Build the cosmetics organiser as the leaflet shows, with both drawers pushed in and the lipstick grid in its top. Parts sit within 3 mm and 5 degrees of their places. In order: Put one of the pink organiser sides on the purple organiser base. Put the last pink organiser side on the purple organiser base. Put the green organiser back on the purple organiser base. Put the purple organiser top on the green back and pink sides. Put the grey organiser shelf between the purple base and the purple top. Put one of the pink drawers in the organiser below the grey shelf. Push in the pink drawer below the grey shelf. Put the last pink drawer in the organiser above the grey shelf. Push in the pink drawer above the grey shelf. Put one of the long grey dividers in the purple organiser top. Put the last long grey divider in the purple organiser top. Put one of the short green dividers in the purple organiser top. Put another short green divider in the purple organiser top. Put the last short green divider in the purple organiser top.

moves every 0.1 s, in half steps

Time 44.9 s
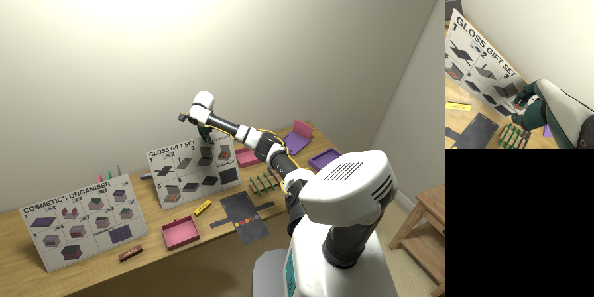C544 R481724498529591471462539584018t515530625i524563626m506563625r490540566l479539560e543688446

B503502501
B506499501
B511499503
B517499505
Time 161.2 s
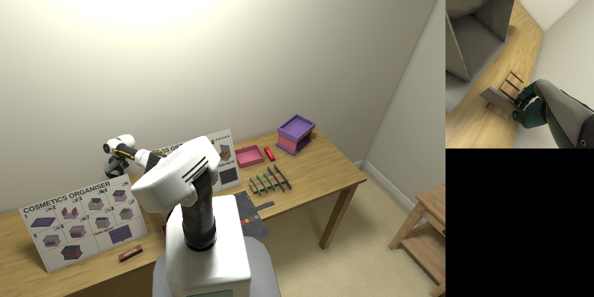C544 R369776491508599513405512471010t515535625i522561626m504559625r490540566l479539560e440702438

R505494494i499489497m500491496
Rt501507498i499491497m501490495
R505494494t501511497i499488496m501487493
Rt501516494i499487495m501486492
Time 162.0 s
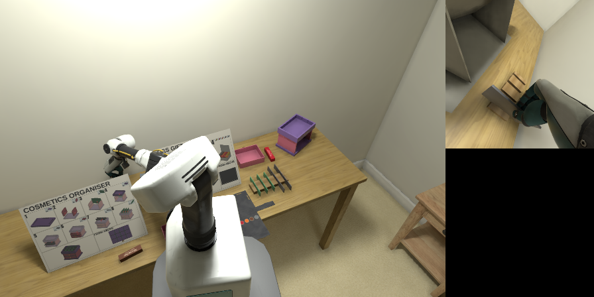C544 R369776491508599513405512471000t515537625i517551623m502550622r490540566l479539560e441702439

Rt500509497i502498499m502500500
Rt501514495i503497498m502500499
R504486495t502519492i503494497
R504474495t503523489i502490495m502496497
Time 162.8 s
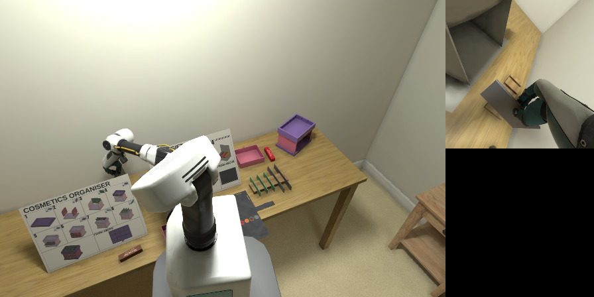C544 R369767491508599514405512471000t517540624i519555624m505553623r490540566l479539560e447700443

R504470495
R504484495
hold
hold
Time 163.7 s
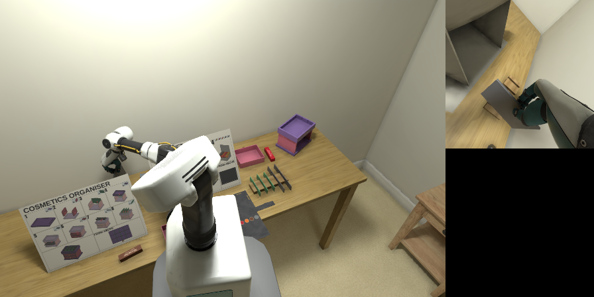C544 R369765491508599513405512471000t517540624i519555624m505553623r490540566l479539560e449699445

hold
hold
hold
R499476496499512498500
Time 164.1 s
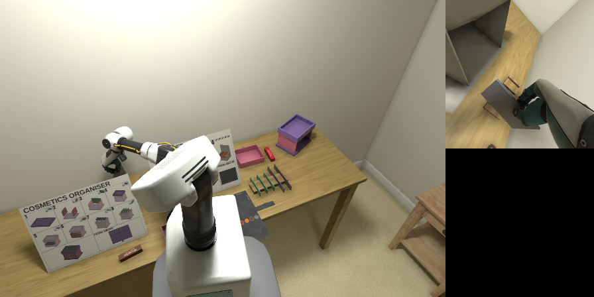C544 R369765491508599513405512471000t517540624i519555624m505553623r490540566l479539560e449699445

R492456493498524497500
R486432495495540494500
R484416492492550493500
R484406492488556491500
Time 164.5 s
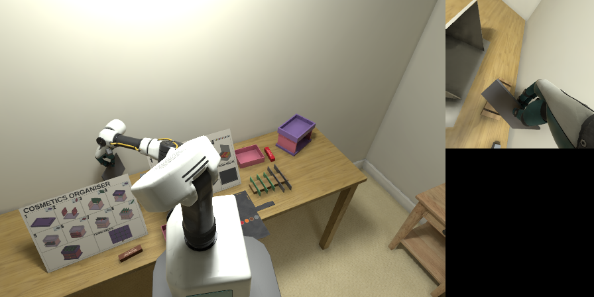C544 R366751490515599506401515500000t517540624i519555624m505553623r490540566l479539560e451696447

R488408491484556489500
R492408489480558490500
R498412487479556488500
R505414484477556490500
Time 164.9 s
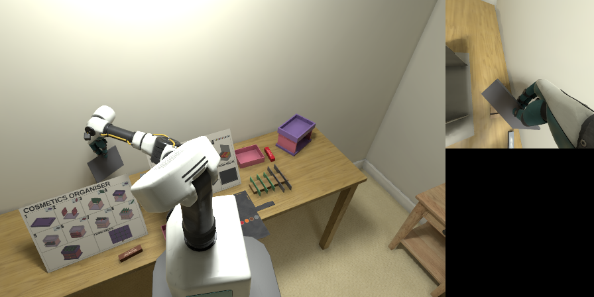C544 R364733488521596484410525536000t517540624i519555625m505553623r490540566l479539560e446691447

R509420478474554489500
R512422473473552488500
R513428468472552489500
R511434464472552489500
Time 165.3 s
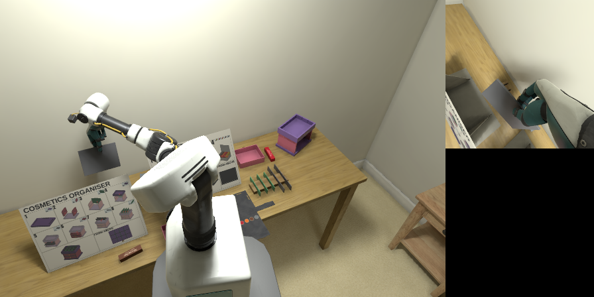C544 R366718482517589458431541560000t517540624i519555625m505553623r490540566l479539560e443687447

R508442464472552489500
R502450459470552490500
R496460455470550490500
R491472454471548492500
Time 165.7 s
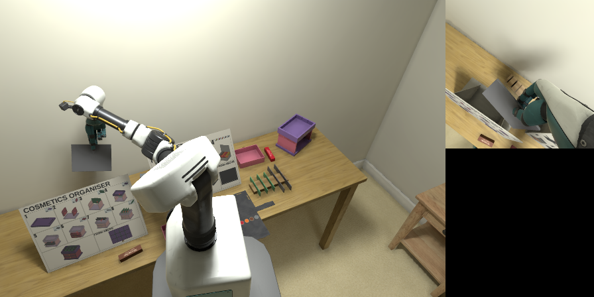C544 R364709473503578437459559570000t517541624i519555625m505552623r490540566l479539560e440684447

R485484456474546492500
R486492465481536494500
R489496476486524498500
R496498485492512499500
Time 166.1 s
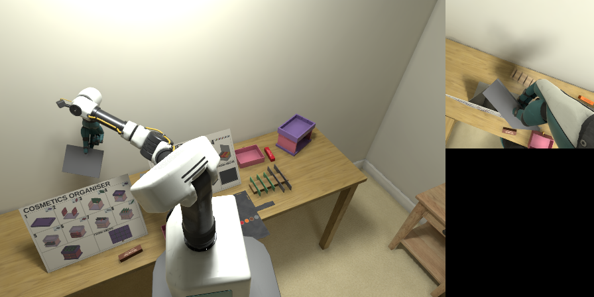C544 R361708467490569428477568569000t517541624i519556625m505552623r490540566l479539560e439685446

hold
hold
R503496498
hold
B498500498
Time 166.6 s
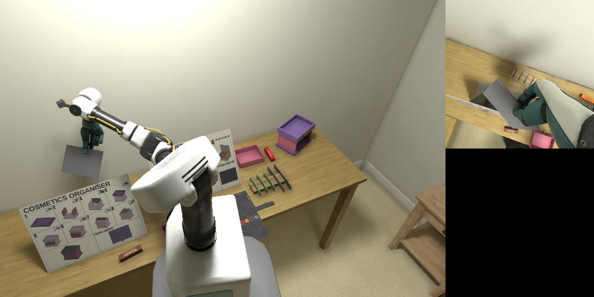C544 R360708467490568428478569569000t517541624i519556625m505552623r490540566l479539560e439685446

B492499492
B484497484
B475496475
B466496467
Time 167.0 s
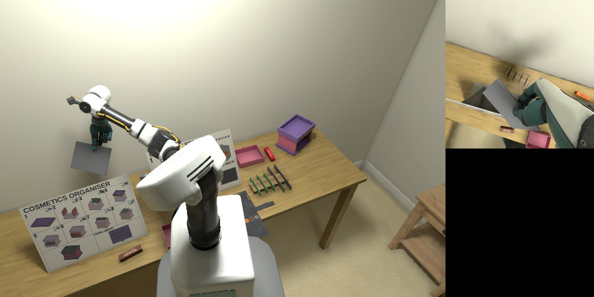C544 R371708473487569428481569570000t517541624i519556625m505552623r490540566l479539560e450685450

B458495459
B451494453
B446494447
B443494443
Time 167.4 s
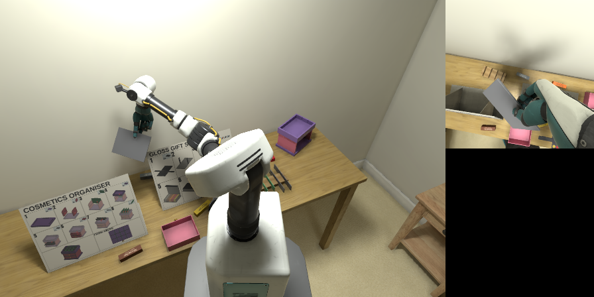C544 R412708492477569431490569572000t517541624i519556625m505552623r490540566l479539560e486685458

B439493439
B437493438
B437493439
B437494438
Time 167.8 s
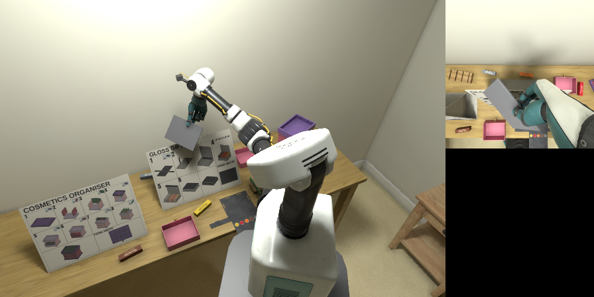C544 R469708509465568436504569572000t517541624i519556625m505552623r490540566l479539560e535685461

B440494441
B443494444
B448494448
B454494454
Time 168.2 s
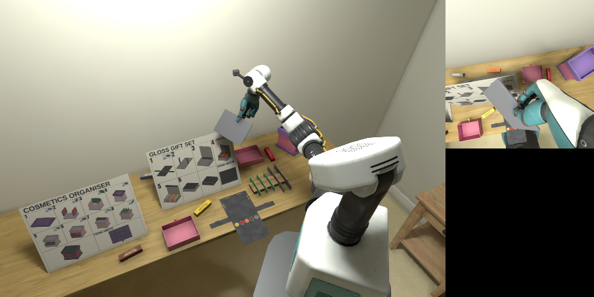C544 R523707513455568443515569571000t517541624i519556625m505552623r490540566l479539560e580685456

B461495461
B467496468
B476497477
B485498485
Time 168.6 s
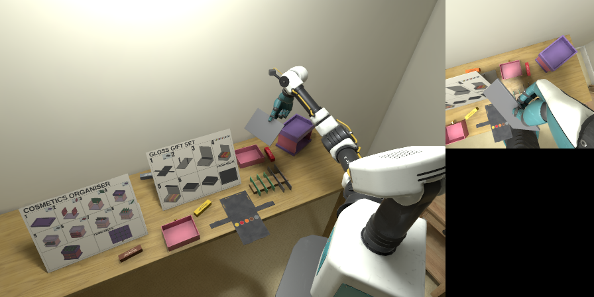C544 R555707512449568448522569569000t517541624i519556625m505552623r490540566l479539560e605685450

hold
B500496495
B503490491
B503482483
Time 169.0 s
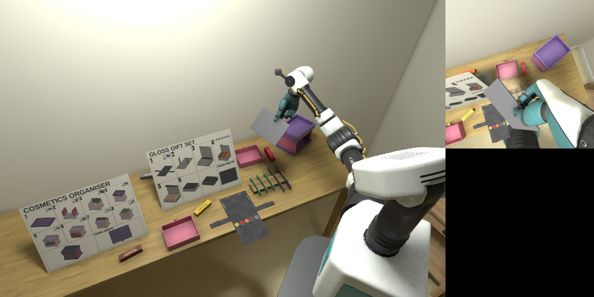C544 R559707513448569449524569568000t517541624i519556625m505552623r490540566l479539560e610685450

R510498503500502500500 B504475476
B504468469
B505462463
B505457459
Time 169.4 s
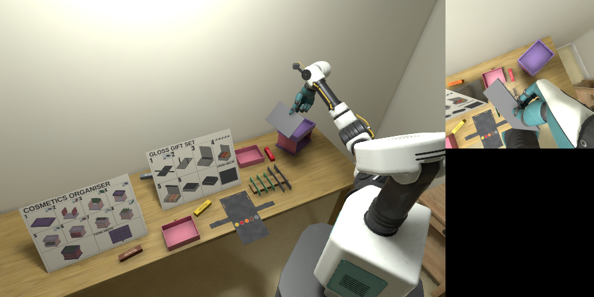C544 R582708527444569454531569566000t517541624i519556625m505552623r490540566l479539560e626685459

B506454455
B506452453
B506451451
B506451451
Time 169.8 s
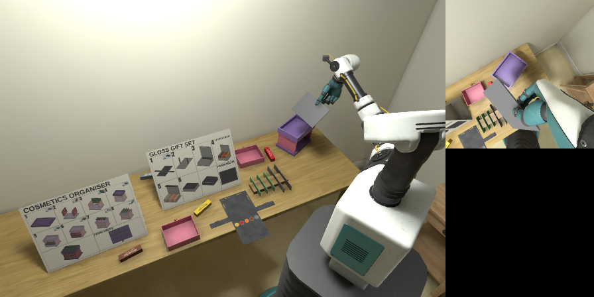C544 R617708544438569462539569561000t517541624i519556625m505552623r490540566l479539560e651685470

B506452453
B505454455
B505457458
B505461462
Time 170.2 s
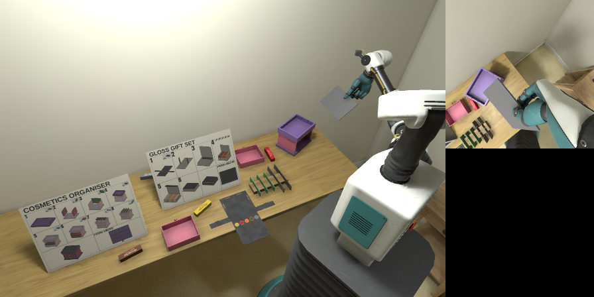C544 R654708555433569471547569555000t517541624i519556625m505552623r490540566l479539560e678685477

B504468468
B504474474
B503481481
B502488488
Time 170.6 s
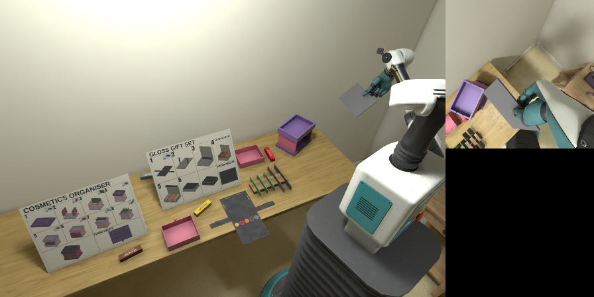C544 R674708559431569476551569551000t517541624i519556625m505552623r490540566l479539560e694685479

hold
hold
hold
hold
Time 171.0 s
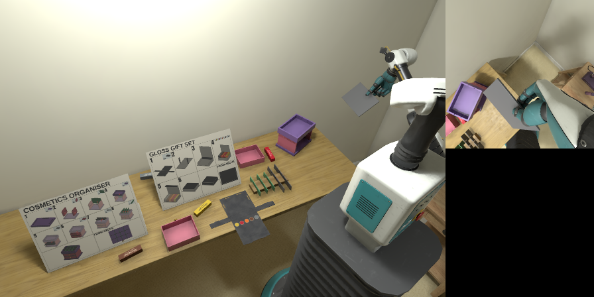C544 R678707559431569477552569551000t517541624i519556625m505552623r490540566l479539560e695685479

R504500497
hold
hold
hold
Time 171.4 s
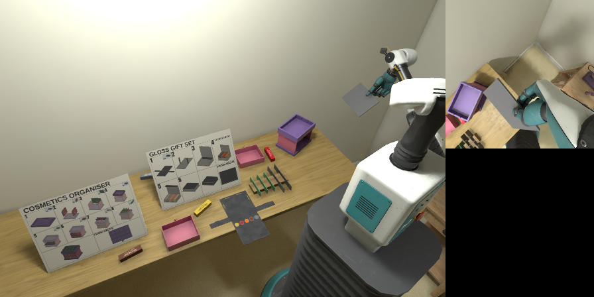C544 R678708559431569477552569550000t517541624i519556625m505552623r490540566l479539560e695685479

hold
R481510497499508504500
R464528500497516509500
R445550501496524513500
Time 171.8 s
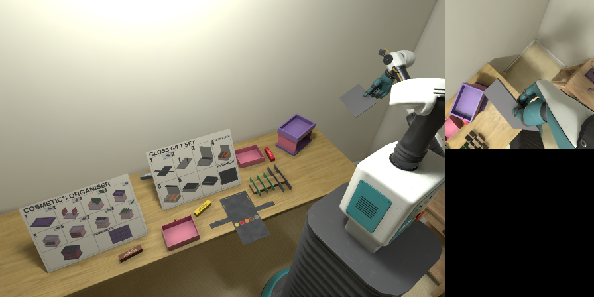C544 R674711559428567480552571547000t517541624i519556625m505552623r490540566l479539560e696687478

R435564499495532517500
R430578492494540521500
R434584485494544523500
R443590477496544525500
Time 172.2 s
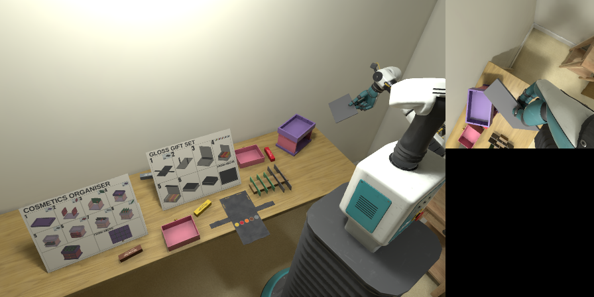C544 R662724560418557495553579532000t517541624i519556625m505552623r490540566l479539560e701692471

R450594470498542525500
R453598462498542523500
R454598455500540522500
R457600451502540524500
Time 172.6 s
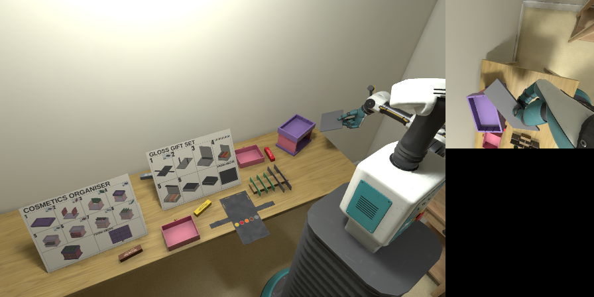C544 R650746554412541523545588514000t518541624i519556625m505552623r490540566l479539560e709695461

R462598448504538524500
R466596447506536523500
R464596445508536523500
R459588450510532523500
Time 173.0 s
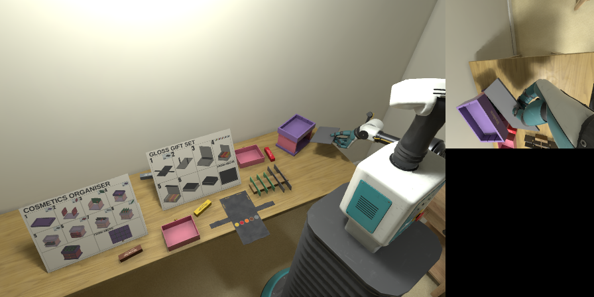C544 R644764545414527544534594508000t518541624i519556625m505552623r490540566l479539560e707712447

R456578457510528521500
R462560468507522515500
R472538479504514510500
R484520489503508506500
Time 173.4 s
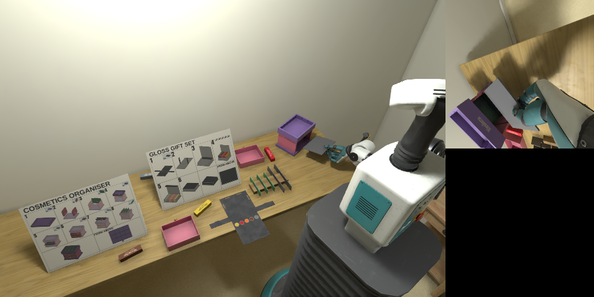C544 R636779538422513561522597508000t518541624i519556625m505552623r490540566l479539560e696728433

hold
hold
hold
hold
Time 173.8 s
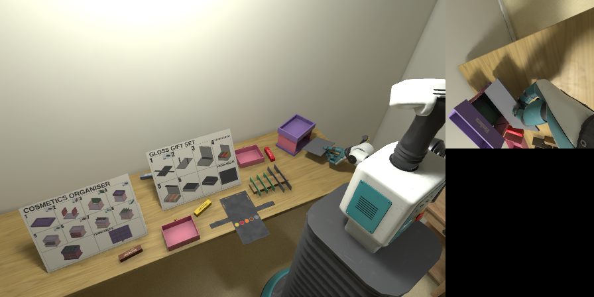C544 R635780537423512562521597508000t518541624i519556625m505552623r490540566l479539560e695729432

hold
hold
R498496500
R499498504
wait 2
